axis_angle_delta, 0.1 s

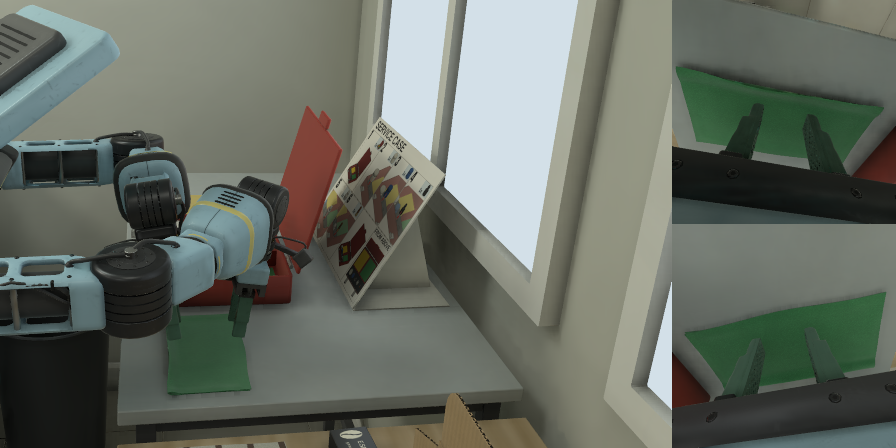R 568 -16 894, -15 -1 -99, 3 -100 0, 44. L 467 -17 894, 16 1 -99, 2 100 1, 43. Base. Camera 438 -1217 1533, 21 91 -36, 98 -20 7

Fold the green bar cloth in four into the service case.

right position: -0.3 0.0 -1.8; rotation: 0.34 0.43 -0.84 1.3
left position: 0.3 0.0 -1.7; rotation: -0.37 0.34 0.86 1.5
base: 0.0 0.0 0.0
